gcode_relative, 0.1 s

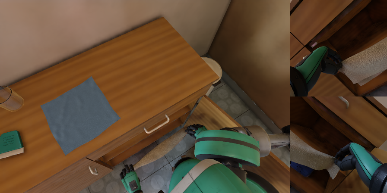R 201 -364 482, 54 -32 -78, 66 -41 63, 0, tips 17 42 123, 23 58 126, 4 55 126, -13 49 122, -28 51 110. L 472 -93 478, 36 -44 -82, -52 63 -57, 0, tips 17 -44 121, 23 -59 126, 4 -59 126, -12 -51 122, -28 -54 109. Camera 372 -41 1518, 11 -42 -90, -97 -24 -1

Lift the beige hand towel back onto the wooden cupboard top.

T1 G91 G1 X-0.3 Y0.5 Z0.2 A0.0 B0.1 C0.1 S0.0
T2 G91 G1 X-0.2 Y0.6 Z-0.2
